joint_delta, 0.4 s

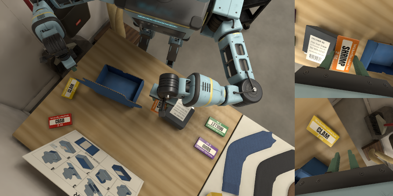R joints 65 68 -32 125 79 -106 83, 397 -359 882, 0 0 -100, -59 -81 0, 26. L joints 113 33 -76 113 89 -101 72, 450 118 942, 0 0 -100, -12 -99 0, 57. Torso joints 381. Base. Camera 696 90 1766, -28 -4 -96, -30 95 4

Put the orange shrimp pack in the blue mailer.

R499500500500500500500500 L532381457496515528620495 B500500500
